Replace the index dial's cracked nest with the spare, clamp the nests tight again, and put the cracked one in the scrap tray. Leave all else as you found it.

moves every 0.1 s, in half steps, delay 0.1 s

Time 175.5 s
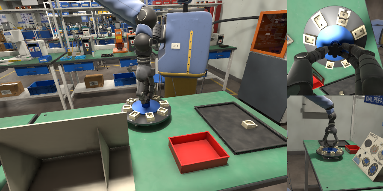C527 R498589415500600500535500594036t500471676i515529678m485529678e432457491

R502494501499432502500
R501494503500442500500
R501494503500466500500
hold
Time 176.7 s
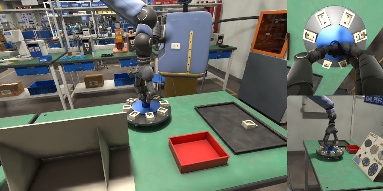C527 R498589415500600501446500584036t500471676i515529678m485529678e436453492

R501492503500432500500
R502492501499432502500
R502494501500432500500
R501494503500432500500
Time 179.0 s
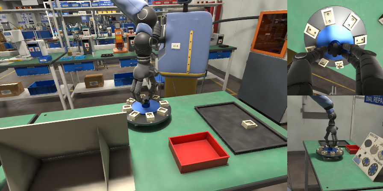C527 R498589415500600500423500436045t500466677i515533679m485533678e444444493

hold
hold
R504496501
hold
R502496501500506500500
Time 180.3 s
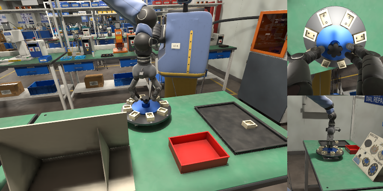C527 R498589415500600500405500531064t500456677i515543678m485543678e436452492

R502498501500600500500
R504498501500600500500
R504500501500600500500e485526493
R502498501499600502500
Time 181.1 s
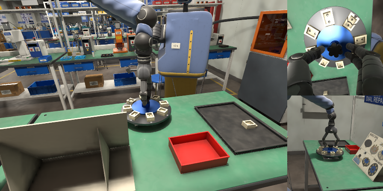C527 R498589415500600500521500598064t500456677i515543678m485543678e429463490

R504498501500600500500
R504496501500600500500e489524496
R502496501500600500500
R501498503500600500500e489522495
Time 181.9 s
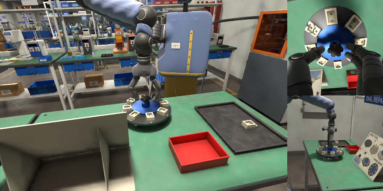C527 R498589415500600500599500490064t500456677i515543678m485543678e424471489

R501496503500600500500
R502496501500598500500e490520497
R504498501500600500500
R504498501500600500500e492520498
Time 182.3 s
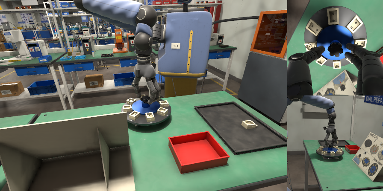C527 R497589415500600500567500426064t500456677i515543678m485543678e423475488

R501498503500584500500
R504498501500548500500
hold
hold
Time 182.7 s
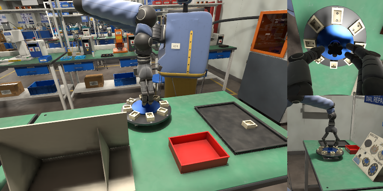C527 R498589415500600500516500401064t500456677i515543678m485543678e422478488

R501496503
hold
hold
hold
R501498503
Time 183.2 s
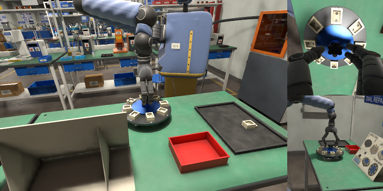C527 R497589415500600500516500401064t500456677i515543678m485543678e422478488

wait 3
R504500501t500505500i500494500m500495500e502494501
Re506486500
R506500502t500505500m500495500
R504498501t500505500i500494500m500494500
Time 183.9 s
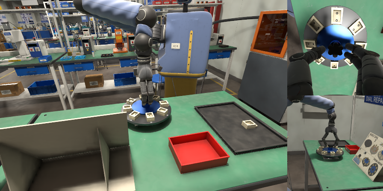C527 R498589415500600500516500401057t500460677i515539679m485540678e422476488

Rt500505500i500494500m500494500
Rt500505500i500494500m500494500
Rt500505500i500494500m500494500
Rt500505500i500494500m500494500
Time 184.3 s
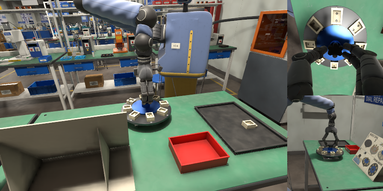C527 R498589415500600500516500401045t500465677i515533679m485533678e423476488

Rt500505500i500499500m500494500
Rt500501500i500498499m500498499
Rt500510497i500490497m500491497
Rt500520492i500482494m500483494
R503496503500496500500t500527489i500477492m500478492
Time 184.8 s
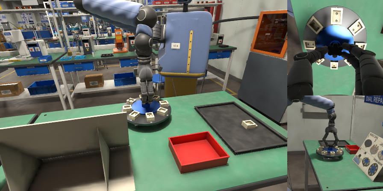C527 R498589415500600500516500401038t500469677i515530678m485530678e423476488

R503494503500472500500i500478493
R503492503500448500500m500478493
R503492503500436500500i500478493
R504494501500434500500
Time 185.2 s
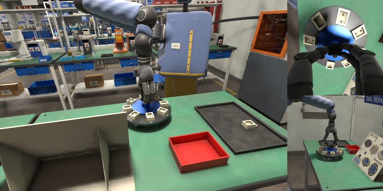C527 R498590415500600500540500408036t500471676i515529678m485529678e423476488

R504494501500432500500
R504492501500432500500
R503492503500432500500
R503492503500432500500
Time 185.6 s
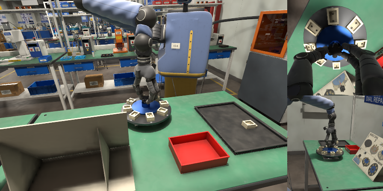C527 R498589415501600500578499437036t500471676i515529678m485529678e423475489

R503492503499432502500
R503492503499432502500
R504492501500432500500
R504492501500434500500
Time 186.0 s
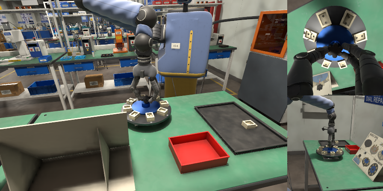C527 R498589415500600500598500482036t500471676i515529678m485529678e423473489

R503492503500432500500
R503492503500432500500
R503490503500432500500
R503490503499432502500
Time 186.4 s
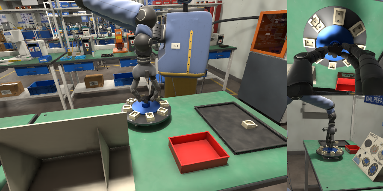C527 R498589415501600500596499530036t500470676i515529678m485529678e424472489

R503490503499432502500
R503490503500434500500
R501492503500434500500
R501492503500432500500
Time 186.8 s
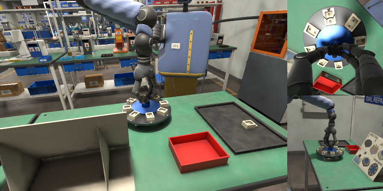C527 R498589415500600501571499571036t500470676i515528678m485528678e425470489

R504492501500432500500
R504492501500432500500
R501492503498432499500
R501490503498432499500
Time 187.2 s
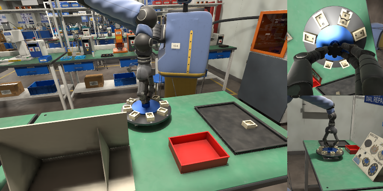C527 R498589415500600501529499596036t500470676i515528678m485528678e426469489

R501490503500432500500
R504490501500432500500
R504492501500434500500
R504492501500434500500
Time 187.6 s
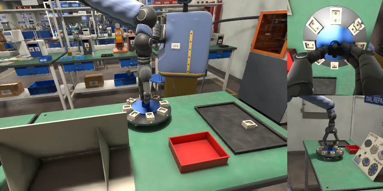C527 R498589415500600501480500598036t500470676i515528678m485528678e426467490

R504490501500432500500
R504492501498432499500
R503492503498432499500
R503490503500432500500
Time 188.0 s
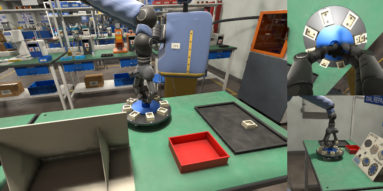C527 R498589415500600500437500577036t500470676i515528678m485528678e427466490

R504490501500434500500
R504492501500434500500
R503492503498432499500
R503490503498432499500
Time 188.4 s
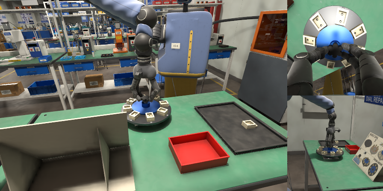C527 R498589415500600501408500539036t500470676i515528678m485528678e429464490

R503492503500432500500
R503492503500432500500
R503490503500434500500
R503492503500434500500
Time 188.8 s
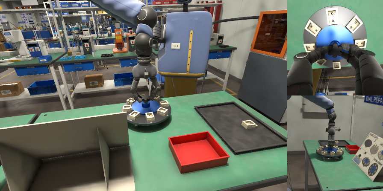C527 R498589415500600500400500491036t500470676i515528678m485528678e430461490

R503492503500432500500
R503490503500432500500
R503492503500438500500
R503492503500462500500
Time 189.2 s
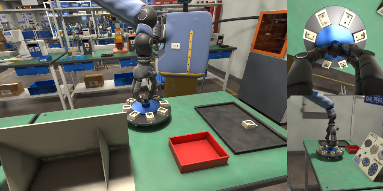C527 R498589415500600500416500446036t500470676i515529678m485528678e431459491

hold
hold
R502498501
hold
hold
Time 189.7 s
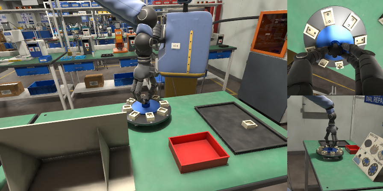C527 R498589415500600500423500437036t500470676i515528678m485528678e432458491

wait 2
Rt500515496i500488497m500488497
Rt500501500i500499500m500499500
Rt500499500i500501500m500501500
Rt500498500i500503500m500502500
R503498503t500497500i500503500m500503500
Rt500493500i500508500m500508500
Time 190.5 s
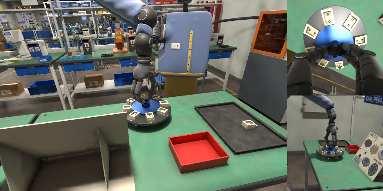C527 R498589415500600500423500437041t500468676i515531678m485531678e432458491

Rt500488500i500510500m500511500
R502496501t500492500
Rm500505500
hold
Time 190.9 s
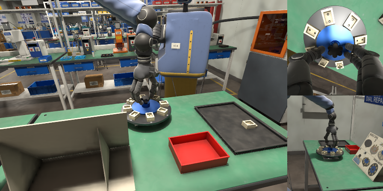C527 R498589415500600500423500437061t500458676i515540678m485541678e432459491

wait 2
R504496501500518500500
R504494501500556500500
R503492503500588500500
R501496503500600500500e484524497
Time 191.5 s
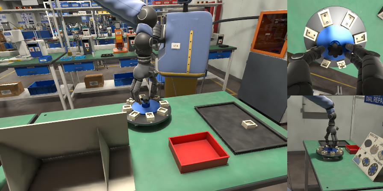C527 R498589415500600500413500451061t500458676i515541678m485542678e431460491

R502498501500600500500
R502498501500600500500
R503498503500600500500e487524496
R503498503500600500500
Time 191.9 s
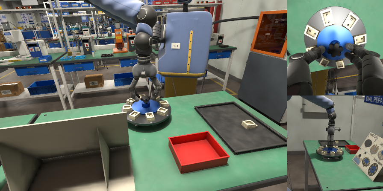C527 R498588415500600500403500522062t500458676i515541678m485542678e428465490

R504496501499600502500
R502498501500598500500e491524495
R502498501500598500500
R502496501500600500500
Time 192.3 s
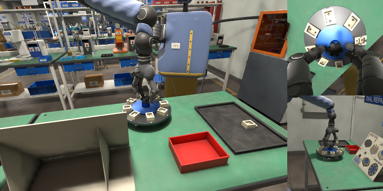C527 R498589415500600500442500581062t500458676i515541678m485542678e425469489

R502496501500600500500e492522493
R502500501500600500500
R504498501500600500500
R501498503502600501500e493522496
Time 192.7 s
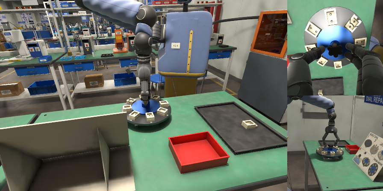C527 R498588415500600500511500599062t500458676i515541678m485542678e423473489

R501498503502600501500
R504496501499600502500e495518496
R504498501499600502500
R504498501500600500500e492518498
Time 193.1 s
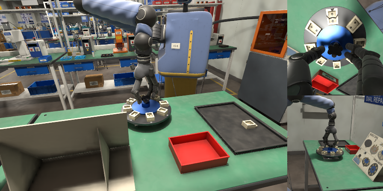C527 R498589415500600500575500566062t500458676i515541678m485542678e422477488

R501498503500600500500
R501498503500600500500
R503498503500598500500e494512498
R502498501500594500500e506482502
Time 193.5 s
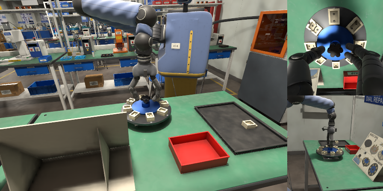C527 R498589415500600500600500499062t500458676i515541678m485542678e421481488

R504496501500592500500e505484504
R504496501500594500500
R501498503500598500500e492520500
R501498503500596500500
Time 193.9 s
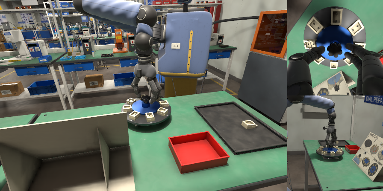C527 R498589415500600500576500435062t500458676i515541678m485542678e421479488

R504496501500594500500e498502499
R504496501500574500500e507478504
R502496501500540500500
hold
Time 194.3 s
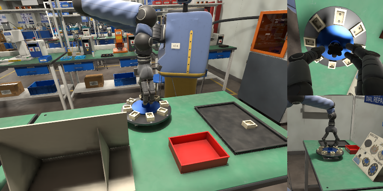C527 R498589415500600500521500402062t500458676i515541678m485542678e422478488

hold
hold
hold
R506498502
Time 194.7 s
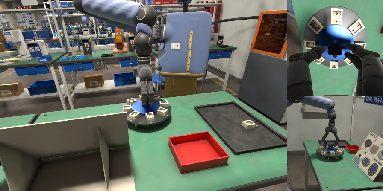C527 R498589415500600500516500401062t500458676i515541678m485542678e422477488

hold
hold
hold
R501500503t500505500i500495500m500495500e502492501
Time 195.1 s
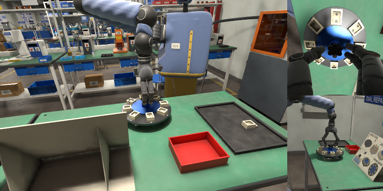C527 R498589415500600500516500401062t500458676i515541678m485542678e422477488

Re505486504
R502498501i500495500m500495500
Rt500505500i500495500m500495500
Rt500505500i500495500m500495500
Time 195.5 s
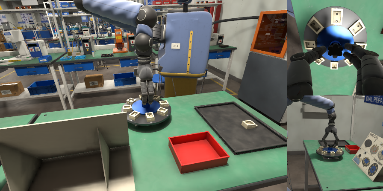C527 R498589415500600500516500401053t500462676i515537678m485537678e423475488

Rt500505500i500494500m500494500
Rt500505500i500494500m500494500
Rt500505500i500494500m500494500
Rt500501500i500499500m500499500
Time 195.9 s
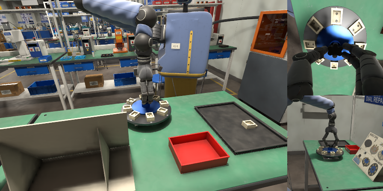C527 R498589415500600500516500401041t500468676i515531678m485531678e423475488

Rt500509498i500492498m500492498
Rt500519493i500485495m500485495
Rt500527489i500478492m500478492
Rt500526490i500479493m500479493
Rt500526490i500478493m500478493
R503494503500496500500
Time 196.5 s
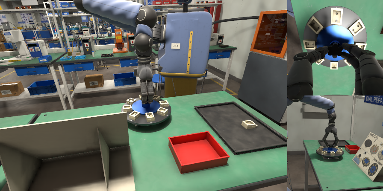C527 R498589415500600500516500401036t500471676i515529678m485529678e423475488

R503494503500474500500
R503494503500448500500
R503494503500436500500
R504494501500432500500
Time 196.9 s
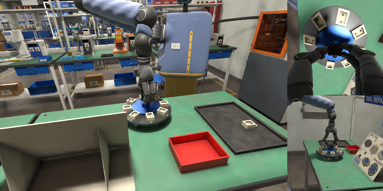C527 R498589415501600500540500408036t500471676i515529678m485529678e423475489

R502494501500432500500
R501494503499432502500
R503494503499434502500
R504494501500434500500
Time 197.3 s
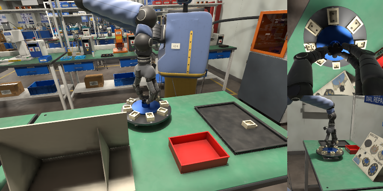C527 R498589415500600500578500438036t500471676i515529678m485529678e423474489

R502494501500432500500
R501494503500434500500
R503494503500434500500
R502494501500434500500
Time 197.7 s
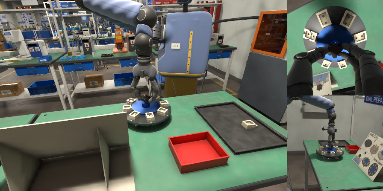C527 R498589415500600500598500482036t500470676i515529678m485529678e424473489

R502494501500434500500
R504494501500434500500
R504496501500434500500
R503494503500434500500
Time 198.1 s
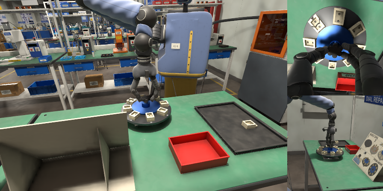C527 R498589415501600500595499530036t500470676i515528678m485528678e425471489

R501494503500434500500
R502494501500432500500
R504494501498432499500
R504496501498434499500
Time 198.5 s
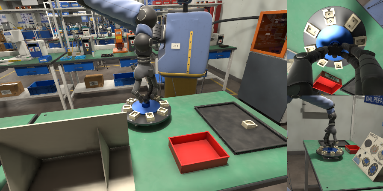C527 R498589415500600501570499571036t500470676i515529678m485529678e425470489

R504494501500434500500
R504494501499432502500
R504494501499432502500
R504494501500434500500
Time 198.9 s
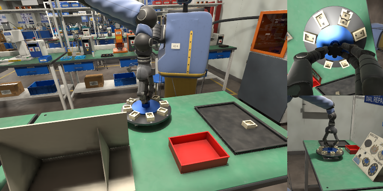C527 R498589415500600500528500596036t500470676i515528678m485529678e426468489

R504494501500434500500
R503494503500434500500
R504494501500434500500
R504496501500432500500
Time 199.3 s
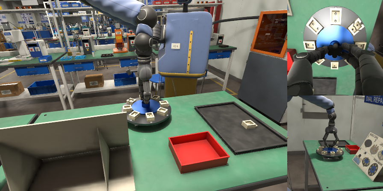C527 R498589415500600501480499598036t500470676i515528678m485528678e427466490

R504494501498434499500
R503494503498434499500
R503494503500434500500
R504494501500432500500
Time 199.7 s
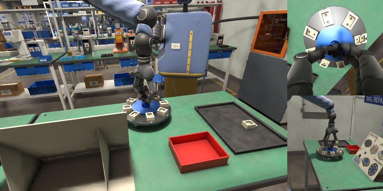C527 R498589415500600500437500577036t500470676i515528678m485528678e428464490

R504494501500434500500
R503494503500434500500
R503494503500434500500
R503494503500434500500
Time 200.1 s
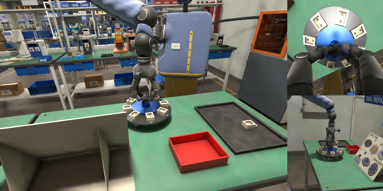C527 R498589415500600500408500539036t500470676i515529678m485529678e429462490

R503494503500434500500
R503496503500432500500
R503494503500432500500
R503494503500434500500
